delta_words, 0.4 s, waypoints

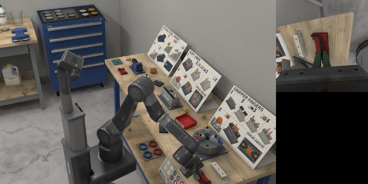R 333 1239 1078, 48 84 25, -78 54 -30, 5. Base. Camera 2168, 1 56 83, 100 -1 0

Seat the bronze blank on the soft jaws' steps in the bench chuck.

R right 3 down 8 cw 3 tipright 1 open 15 B500500500
